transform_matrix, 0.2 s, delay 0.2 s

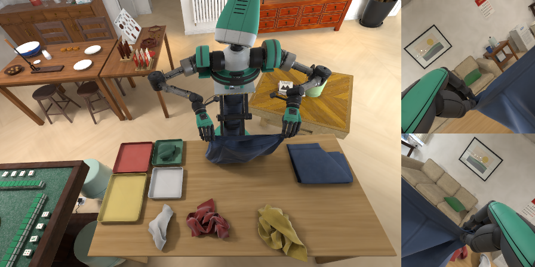R 549 -171 316, 48 15 -86, 83 25 50, 0, tips 17 42 124, 23 54 127, 2 48 126, -12 47 121, -27 49 109. L 550 182 316, 47 -16 -87, -83 25 -50, 0, tips 16 -42 125, 21 -54 126, 4 -49 126, -13 -47 121, -28 -49 109. Base. Camera 1128 -149 1108, -61 -8 -79, -1 100 -9
right matrix: -0.292 0.826 0.482 0.549 0.956 0.252 0.148 -0.171 0.001 0.504 -0.864 0.316; gripper: 0.000; thumb: 0.017 0.042 0.124; index: 0.023 0.054 0.127; middle: 0.002 0.048 0.126; ring: -0.012 0.047 0.121; little: -0.027 0.049 0.109
left matrix: -0.292 -0.831 0.473 0.550 -0.956 0.246 -0.158 0.182 0.015 -0.499 -0.867 0.316; gripper: 0.000; thumb: 0.016 -0.042 0.125; index: 0.021 -0.054 0.126; middle: 0.004 -0.049 0.126; ring: -0.013 -0.047 0.121; little: -0.028 -0.049 0.109
base: 0.000 0.000 0.000

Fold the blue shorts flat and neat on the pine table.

right matrix: -0.227 0.830 0.510 0.616 0.974 0.195 0.116 -0.174 -0.003 0.523 -0.852 0.256; thumb: 0.020 0.075 0.106; index: 0.018 0.029 0.114; middle: 0.005 0.037 0.120; ring: -0.012 0.047 0.122
left matrix: -0.229 -0.832 0.505 0.617 -0.973 0.198 -0.117 0.186 -0.003 -0.518 -0.855 0.258; thumb: 0.020 -0.078 0.105; index: 0.019 -0.032 0.116; middle: 0.005 -0.037 0.120; little: -0.028 -0.050 0.109
